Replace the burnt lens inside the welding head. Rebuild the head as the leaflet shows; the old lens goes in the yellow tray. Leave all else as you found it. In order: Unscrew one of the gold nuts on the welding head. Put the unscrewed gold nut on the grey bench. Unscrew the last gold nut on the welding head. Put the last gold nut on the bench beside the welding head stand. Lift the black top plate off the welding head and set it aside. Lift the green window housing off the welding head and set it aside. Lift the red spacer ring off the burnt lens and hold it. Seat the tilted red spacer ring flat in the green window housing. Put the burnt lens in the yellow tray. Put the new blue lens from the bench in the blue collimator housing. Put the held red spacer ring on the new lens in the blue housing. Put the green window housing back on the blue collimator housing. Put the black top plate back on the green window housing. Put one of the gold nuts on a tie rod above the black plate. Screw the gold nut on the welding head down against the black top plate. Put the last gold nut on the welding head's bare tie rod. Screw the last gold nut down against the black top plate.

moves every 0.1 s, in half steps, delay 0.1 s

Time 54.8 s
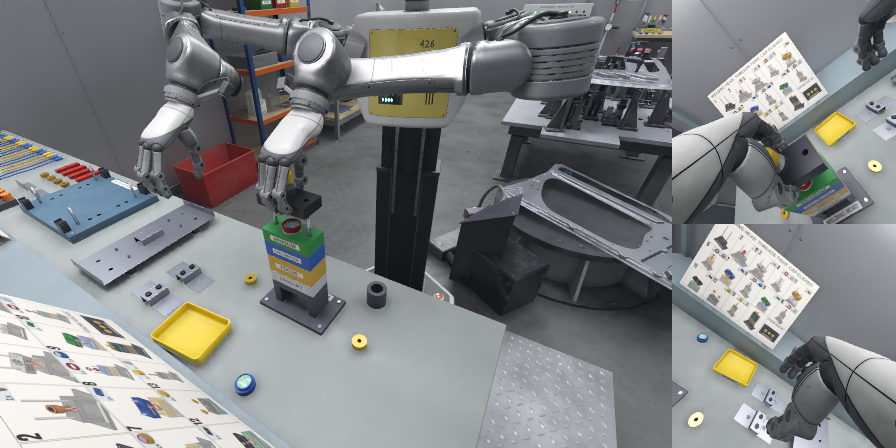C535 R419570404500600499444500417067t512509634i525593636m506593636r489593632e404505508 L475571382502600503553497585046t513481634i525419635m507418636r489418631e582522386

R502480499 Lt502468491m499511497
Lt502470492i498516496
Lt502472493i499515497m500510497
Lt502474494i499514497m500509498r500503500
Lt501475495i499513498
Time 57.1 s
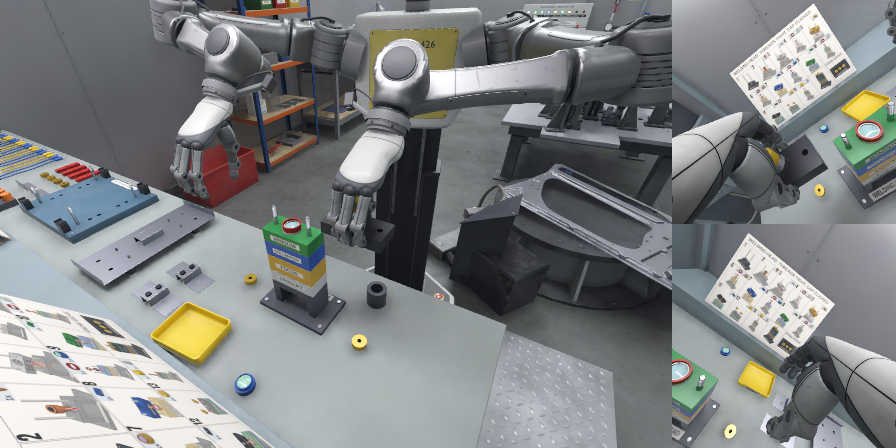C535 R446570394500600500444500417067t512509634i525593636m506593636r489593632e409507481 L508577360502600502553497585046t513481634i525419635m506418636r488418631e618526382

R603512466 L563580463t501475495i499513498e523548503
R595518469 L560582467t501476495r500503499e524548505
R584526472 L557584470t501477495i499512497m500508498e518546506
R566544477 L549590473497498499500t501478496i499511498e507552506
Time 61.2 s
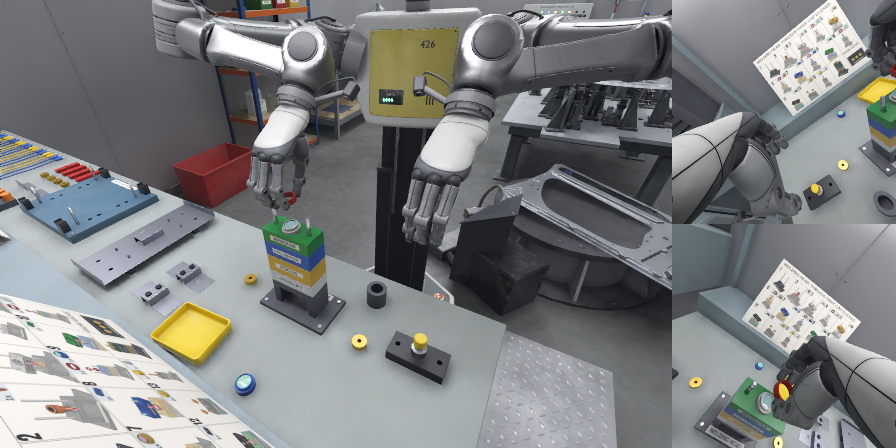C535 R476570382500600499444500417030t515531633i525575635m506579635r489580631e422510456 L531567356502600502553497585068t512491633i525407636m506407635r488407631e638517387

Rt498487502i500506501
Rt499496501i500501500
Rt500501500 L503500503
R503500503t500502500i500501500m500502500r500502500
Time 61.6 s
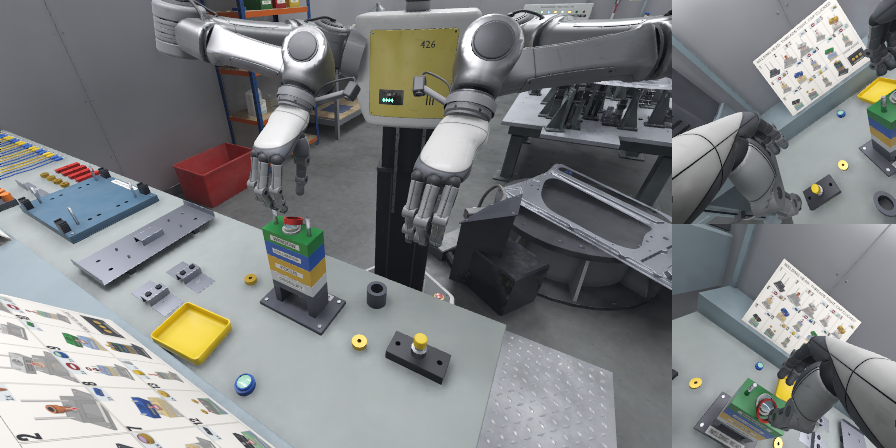C535 R476571382500600500444500417043t514520635i525579636m506579636r489579631e422510456 L531568356502600502553497585068t512491633i525407636m506407635r488407631e638517387

Rt500497500i500504500m500505500r500505500
Rt499493500i500508500m500508500r500508500
Rt498490499i500510499m500510499r500510500
Rt499491499i500509499m500509499r500509500
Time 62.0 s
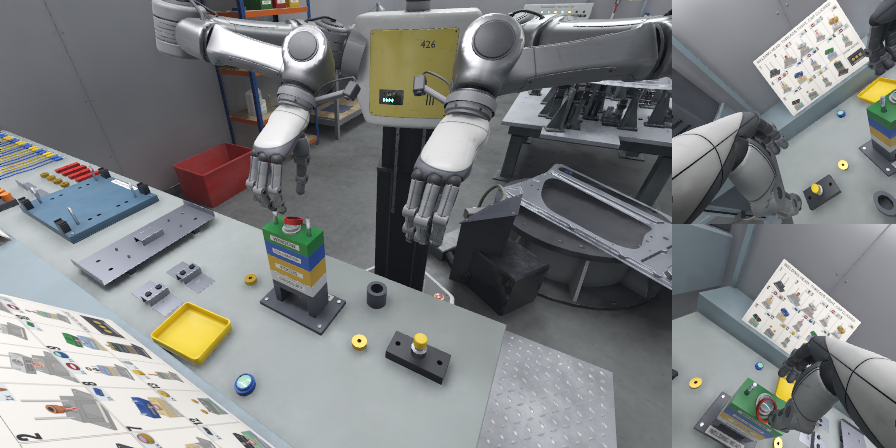C535 R476571382500600500444500417056t513515634i525587636m506587636r489588631e422510456 L531568356502600502553497585068t512491633i525407636m506407635r488407631e638517387

Ri500505500m500506500
hold
hold
R504502500
R503514501
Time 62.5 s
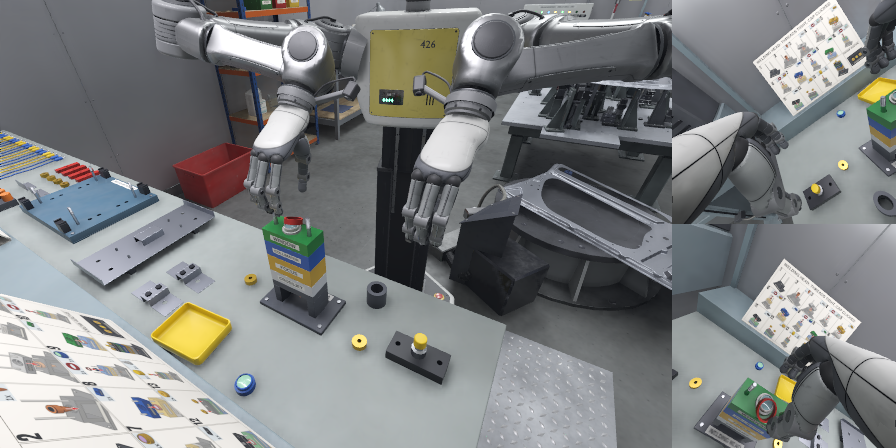C535 R476571382500600500444500417067t512509634i525592636m506593635r489593631e422510456 L531567356502600502553497585068t512491633i525407636m506407635r488407631e638517387

R503530501
R503552501
R502568499e488540507
R503568501
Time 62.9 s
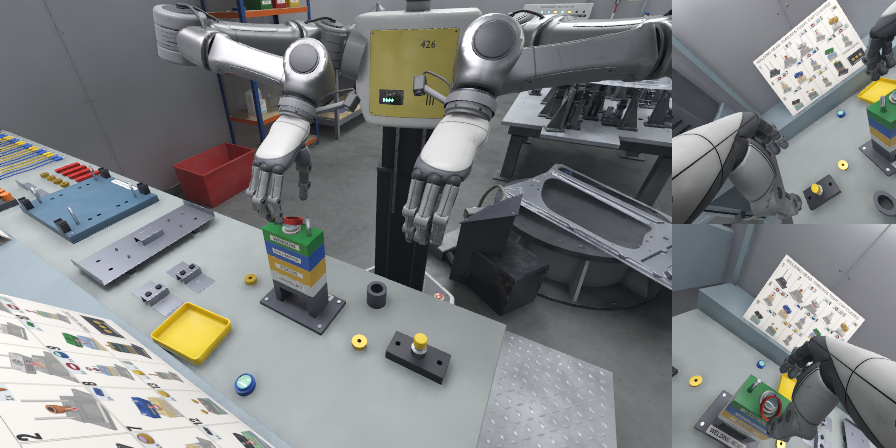C535 R476579382500600500444500417067t512509634i525592636m506593635r489593631e422516455 L531567356502600502553497585068t512491633i525407636m506407635r488407631e638517387

R503558503
R503540503
R503524501
hold
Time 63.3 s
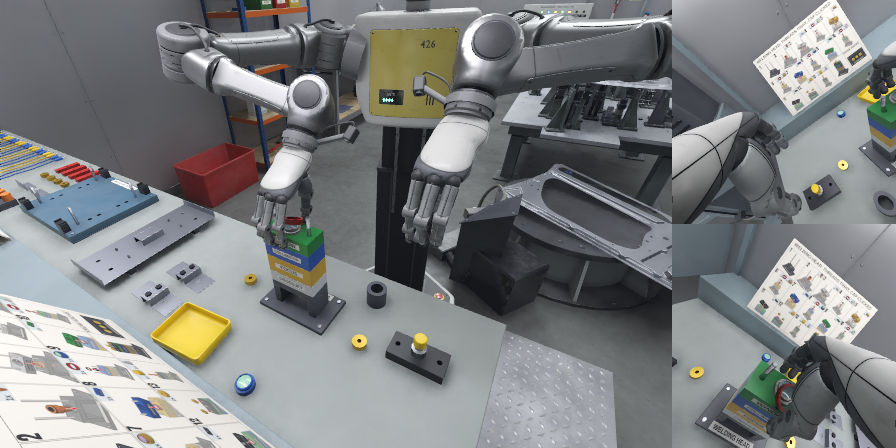C535 R476590382500600500444500417067t512509634i525592636m506593635r489593631e422522454 L531568356502600502553497585068t512491633i525407636m506407635r488407631e638517387

hold
R505500502
hold
Rt501503500i500499500m500498500r500498500
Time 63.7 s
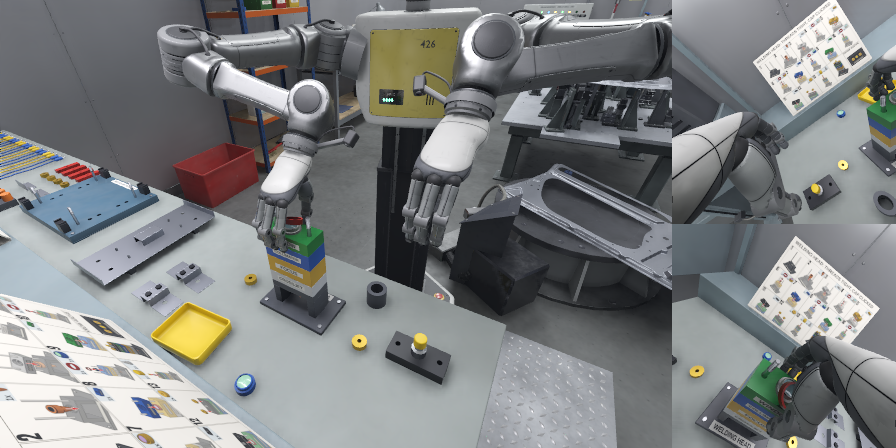C535 R476590382500600500444500417067t512509634i525592636m506593635r489593631e422522454 L531568356502600502553497585068t512491633i525407636m506407635r488407631e638517387

Rt501507500i500495500m500495500r500495500
Rt502510501i500492500m500492500r500492500
R505500502t502511501i500490500m500490500r500490500
Rt501503500i500495500m500495500r500495500
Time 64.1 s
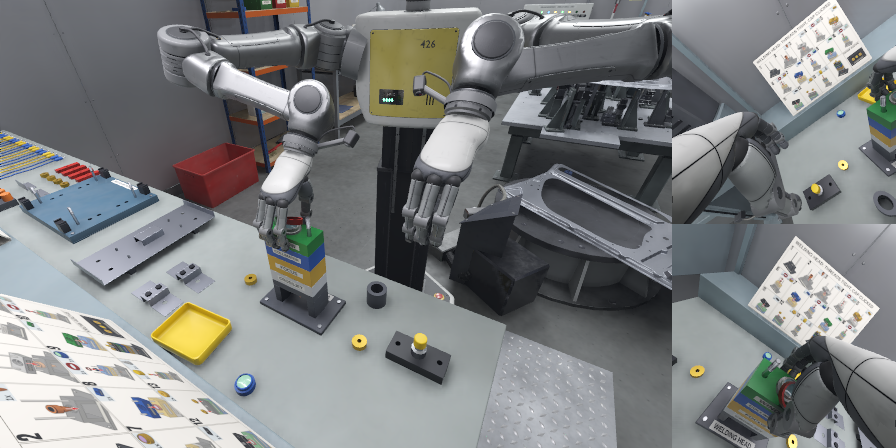C535 R476590382500600500444500417053t513517634i525586636m506586636r489587631e422522454 L531568356502600502553497585068t512491633i525407636m506407635r488407631e638517387

Rt500499500i500500499r500499500
Rt501516496i499490498m500495498r500497500
Rt503536489i498479496m500489497r500495499
Rt506548480i498471492m500484495r500492499
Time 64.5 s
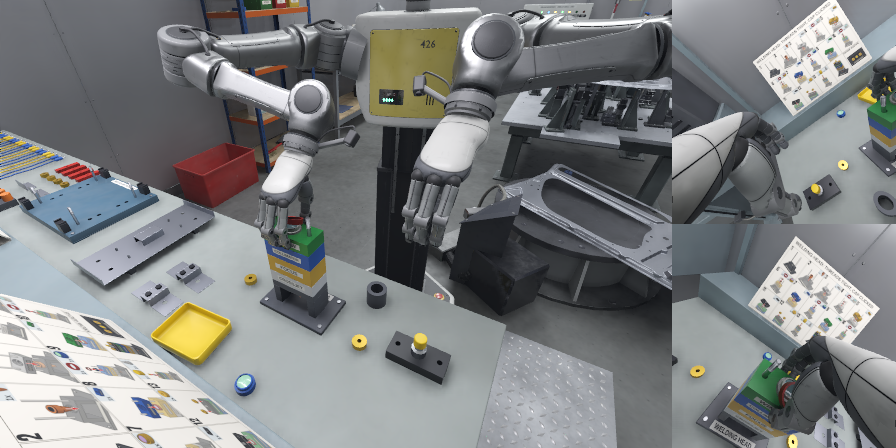C535 R476590382500600500444500417045t514522634i525583635m506583635r489583631e422522454 L531568356502600502553497585068t512491633i525407636m506407635r488407631e638517387

Rt505547481
Rt505546482i498471492m500484496
R504496500t504542484i498473493m500485496
R504488500t503536488i498477495m500487497r500494499
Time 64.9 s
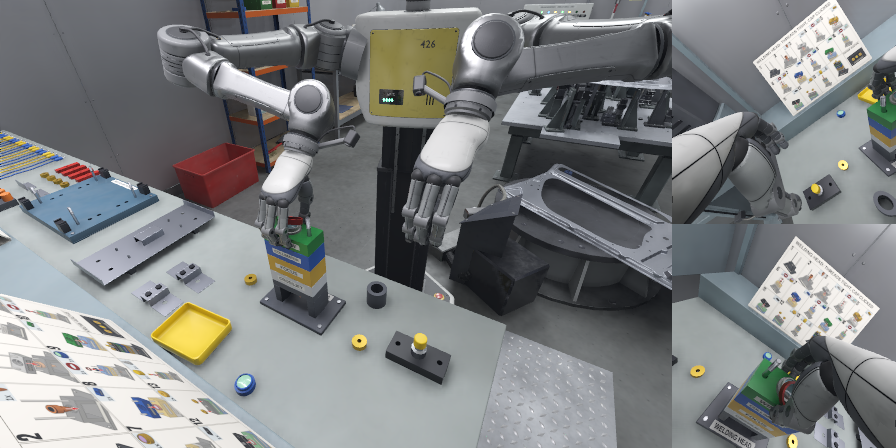C535 R476590382500600500444500417042t514524634i525581635m507582635r489583632e422522454 L531568356502600502553497585068t512491633i525407636m506407635r488407631e638517387

R505474502t502528492i499482497m500489498r500495499
R503462503t501520496i499486498m499492499r500497499
R503454503t500514497i500489498m499493499r500497499e489470520
R503448503t500511498i500491499m500494499r500498500e488464522
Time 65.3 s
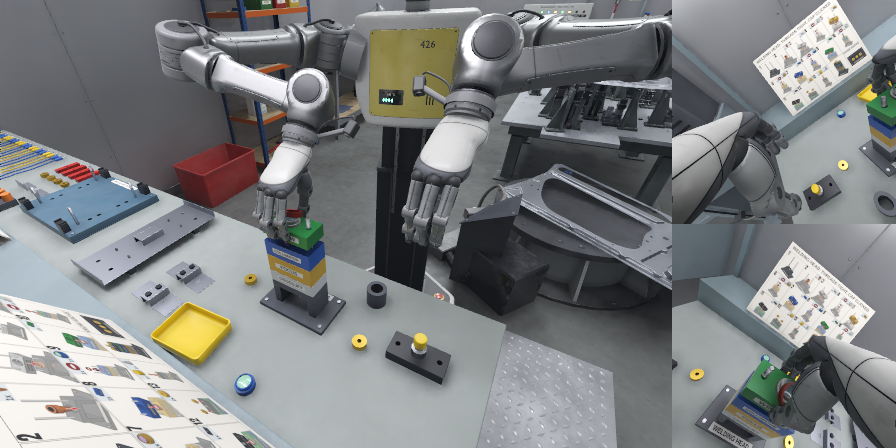C535 R476584382500600500444500417045t514521634i525582636m506583636r489583631e422518454 L531568356502600502553497585068t512491633i525407636m506407635r488407631e638517387

R504442505t500510499i500492499r500499500
R504444505t501513498i499491499r500498500
R503456503t501520496i499487498m499491498r500497499
R505468502t502525494i498485497m499490497
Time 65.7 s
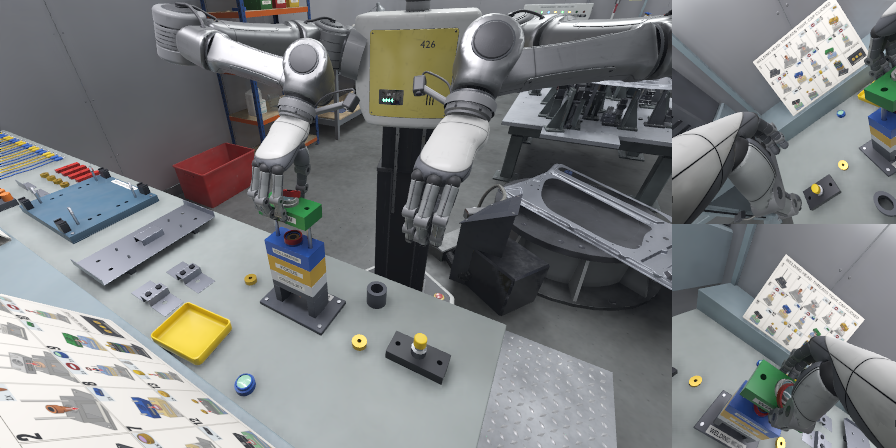C535 R476573382501600499444500417047t513520635i525583636m507583636r489583631e422511456 L531567356502600502553497585068t512491633i525407636m506407635r488407631e638517387

R505482502t502526494i499484497
R503492501t502526494i499485497m500491498
Rt502526494
R503496501t502526494
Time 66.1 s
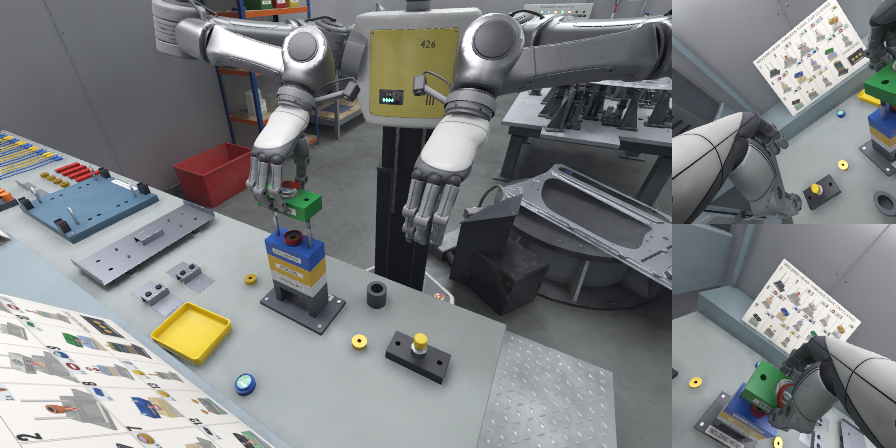C535 R476571382500600500444500417047t513519635i525582636m506582636r489583631e422510456 L531568356502600502553497585068t512491633i525407636m506407635r488407631e638517387

Rt502525494
R505492502t502525494
R504490500t502525494i498486497
R504492500t502525494
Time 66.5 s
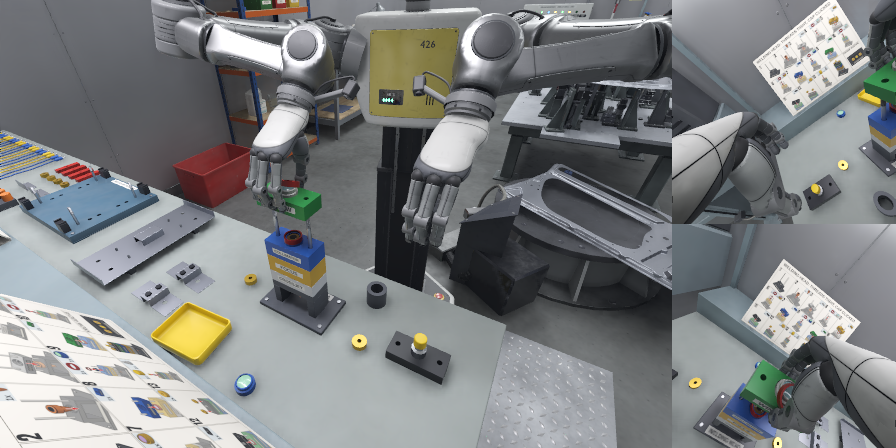C535 R476570382500600499444500417047t513519634i525582636m506582636r489583631e422509456 L531568356502600502553497585068t512491633i525407636m506407635r488407631e638517387

Rt502525494
R503498503t502527494i499485497
Rt503528494
Rt503528494m500490498
Rt502527494
R500498504t502527494m500491498 Lt501495500i500502499m500503500r500504500
R490498513t502526494 Lt501493501i500506500m500507501r500505500
